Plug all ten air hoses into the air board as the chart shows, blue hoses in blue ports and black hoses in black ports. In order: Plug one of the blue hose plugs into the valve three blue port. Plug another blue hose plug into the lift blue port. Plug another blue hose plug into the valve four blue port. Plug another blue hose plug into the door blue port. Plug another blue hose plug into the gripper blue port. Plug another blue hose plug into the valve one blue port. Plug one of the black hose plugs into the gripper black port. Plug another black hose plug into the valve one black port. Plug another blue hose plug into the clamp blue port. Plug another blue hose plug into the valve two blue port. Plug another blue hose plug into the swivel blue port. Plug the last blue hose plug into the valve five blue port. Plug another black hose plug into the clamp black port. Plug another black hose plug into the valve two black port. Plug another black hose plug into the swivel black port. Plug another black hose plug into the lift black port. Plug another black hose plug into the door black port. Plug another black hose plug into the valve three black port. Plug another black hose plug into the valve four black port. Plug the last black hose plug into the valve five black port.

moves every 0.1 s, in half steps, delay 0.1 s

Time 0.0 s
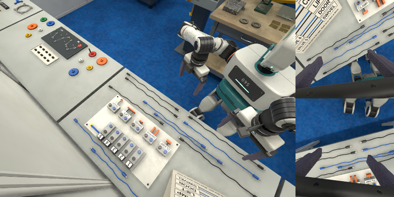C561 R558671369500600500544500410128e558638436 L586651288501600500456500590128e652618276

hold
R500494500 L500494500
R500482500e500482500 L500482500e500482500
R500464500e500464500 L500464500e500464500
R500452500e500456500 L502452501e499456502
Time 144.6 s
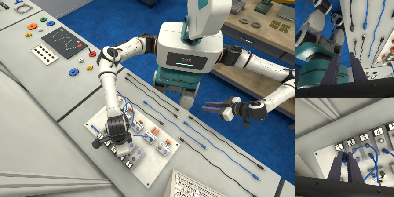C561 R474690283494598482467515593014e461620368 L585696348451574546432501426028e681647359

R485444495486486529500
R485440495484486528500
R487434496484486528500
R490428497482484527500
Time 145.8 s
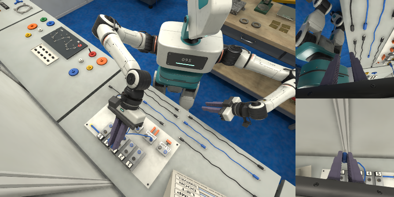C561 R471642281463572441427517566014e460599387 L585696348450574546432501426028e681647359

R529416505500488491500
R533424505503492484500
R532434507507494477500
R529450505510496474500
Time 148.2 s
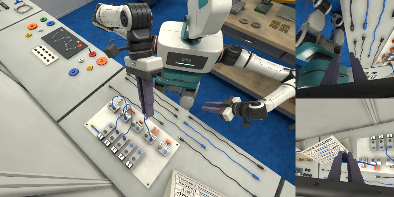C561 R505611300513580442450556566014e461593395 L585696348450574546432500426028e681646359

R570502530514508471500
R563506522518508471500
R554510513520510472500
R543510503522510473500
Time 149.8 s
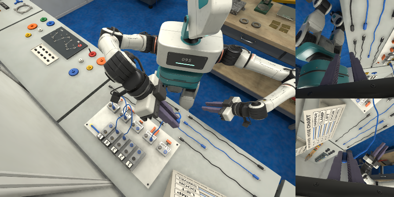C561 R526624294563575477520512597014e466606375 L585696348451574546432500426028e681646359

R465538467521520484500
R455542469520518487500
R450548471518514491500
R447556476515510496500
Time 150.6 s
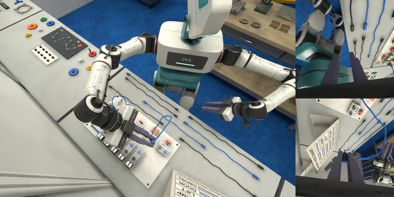C561 R506647285566573484536489593014e463619368 L585696348450574546432500426028e681646359

R465574499502490505500
R471580499499488506500
R474586503497486507500e486528497
R477586507496486505500
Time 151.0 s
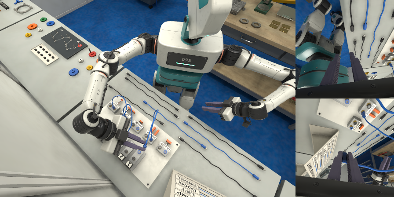C561 R498667285564576489527490596014e459628366 L585696348450574546432500426028e681646359

R479584507496486503500
R481586511495484502500
R483588512495482502500
R487588514495482502500
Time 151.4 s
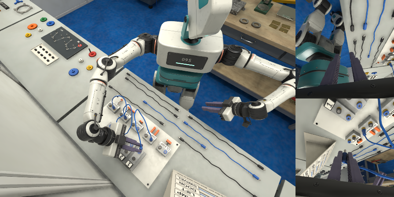C561 R494683287564577494517494598014e456634366 L585696348450574546432500426028e681646359

R490586511495484502500
R491578509496484500500
R489572508496484500500
R493564505496486500500
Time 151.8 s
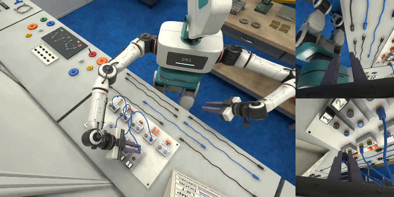C561 R492702289564577499504497600014e455644365 L585696348450574546432500426028e681646359

R496552503496490500500
R496532503
R496516500
hold
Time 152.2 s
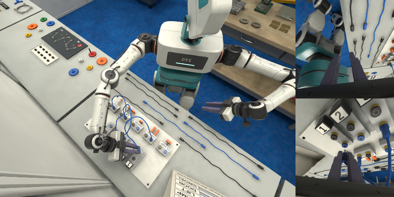C561 R491711290564577501498500600014e457650363 L585696348451574546432500426028e681646359

hold
hold
hold
R500500500
R499504497
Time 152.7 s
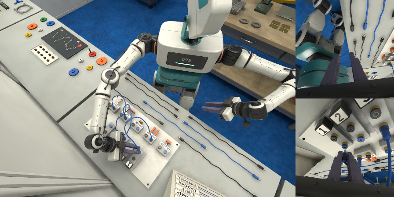C561 R491712290564577501498500600014e457651363 L585696348451574546432500426028e681646359

R500506496
R500506496
R499506497
R501506498
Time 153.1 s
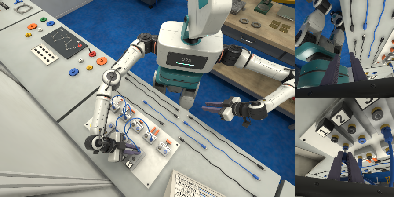C561 R491713289564577501498500600014e459652362 L585696348451574546432500426028e681646359

R501506498
hold
R500504500
R500506500
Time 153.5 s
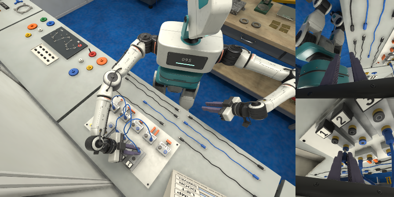C561 R491714289564577501498500600014e460653361 L585696348451574546432500426028e681646359

R500506500
R498506499
R497506496
R497508496
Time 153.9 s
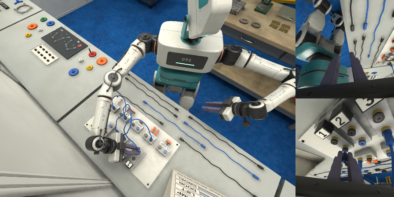C561 R491715289565576502498500600014e460653361 L585696348450574546432500426028e681646359

R497508496
hold
hold
hold
R497508496
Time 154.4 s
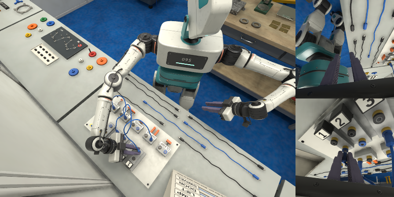C561 R491716289565576502498500600014e460654361 L585696348450574546432500426028e681646359

R497510496
R499510497
R500510496
R500512496
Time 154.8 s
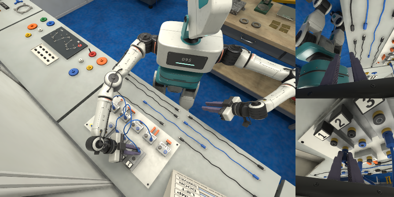C561 R491716289565576502498500600014e460654361 L585696348450574546432500426028e681646359

R499514497
R499514497
R499516497
R499518497
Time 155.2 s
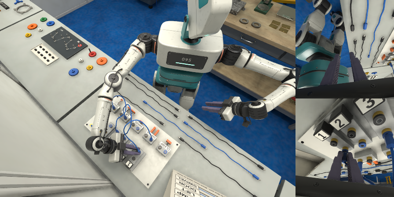C561 R491716289565576502498500600014e460654361 L585696348450574546432500426028e681646359

R498520499
R496522498501500503500
R496522498
R496520498
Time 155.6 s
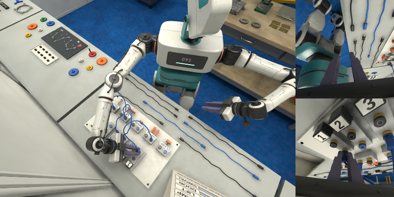C561 R491718289565576502497500600014e461655361 L585696348450574546432500426028e681646359

R496522498
hold
hold
R496512498
R497504496
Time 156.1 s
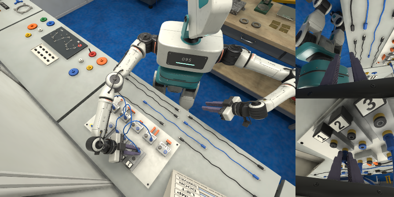C561 R491718289566575502497500600014e461656360 L585696348450574546432500426028e681646359

R499498497
R499494497
hold
hold
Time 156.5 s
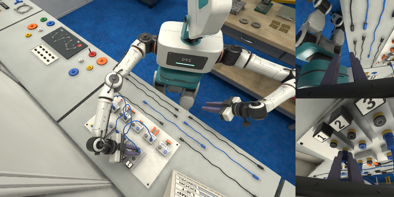C561 R491718289564577502497499600014e461655361 L585696348451574546432501426028e681646359

R500500500500500500500
hold
hold
hold
R500500500500500500514
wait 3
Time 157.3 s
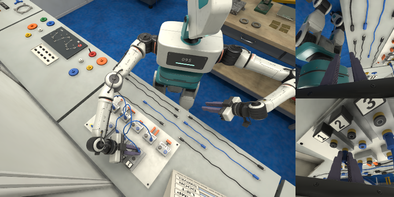C561 R491718289564577502497499600014e461655361 L585696348451574546432500426028e681646359

hold
hold
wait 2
R496490500 L495500493
R490480497498500499500 L488500483502500501500
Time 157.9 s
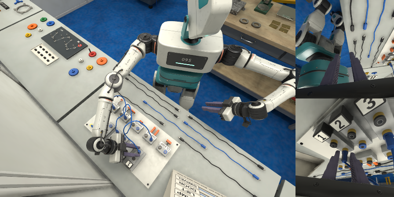C561 R491717289564577503497499600028e461655361 L585696348450574546432500426028e681646359

R487470496 L477502469501500503500
R484464497499500502500 L466504455501498503500
R483452494497500507500 L456508445503498504500
R484442492495498511500 L447512439503498504500
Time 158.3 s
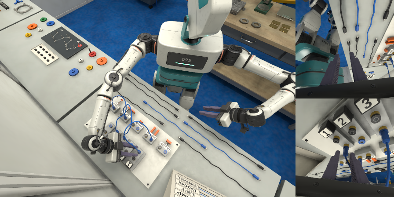C561 R487708288562578501497501600028e461650361 L578697338449572547433501426028e674647350

R486432489495498515500 L446518436502498505500
R493426488494496517500 L449524435502498505500e444508455
R499422493493494519500e513444502 L453532437504498506500
R504422500495494520500 L454536440502496505500
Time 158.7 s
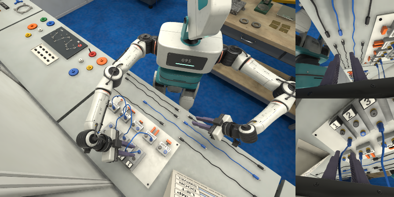C561 R485693286552586499494505600028e463639361 L566702324446568549433500426028e661648339

R507418503495492520500 L456546443502496505500
R511422510498490519500 L462556446503496504500
R515424516498490517500 L467560453503496504500
R517428524498488517500 L475558465502498505500
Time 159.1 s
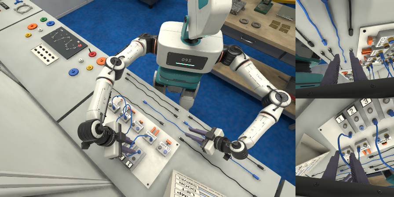C561 R487677287540591499488507599028e466630362 L559711313443565550435501424028e651653334

R520428527501488516500 L482550478
R524428527501488516500 L487542485499498502500
R527432531501488516500 L495530491
R527434535502486514500 L499516497
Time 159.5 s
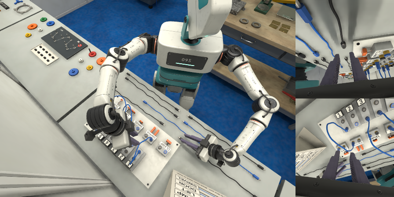C561 R492661293528596501478505597028e471619364 L555722309441563550435500424028e643661331

R528440534503486512500 L500506500
R526450528503488512500
R520464519503492508500
R511478510500496504500
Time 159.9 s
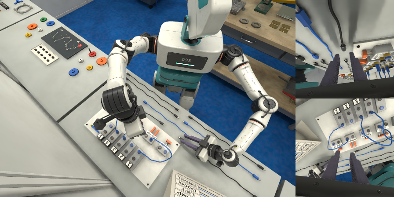C561 R498648300518598505469501595028e477611366 L555723309441564550435499424028e642662331

R505490504
R501498503
hold
hold
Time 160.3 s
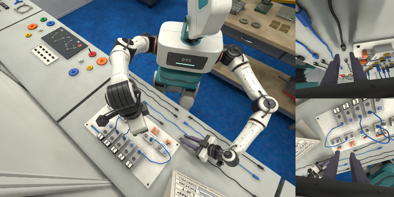C561 R498646301517598505468501595028e479609366 L555723309441564550435499424028e642662331

hold
hold
hold
hold
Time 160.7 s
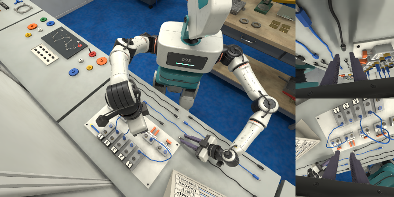C561 R498646301517598505468501595028e479609366 L555723309441564550435499424028e643662331

hold
hold
hold
L499504502
L496508503
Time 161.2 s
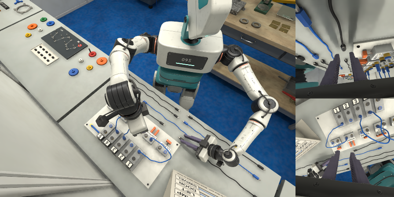C561 R498646301517598505468501595028e479609366 L555723309441564550435499424028e643662331

L496514505
L495520506501502498500
L495522506
L496520505
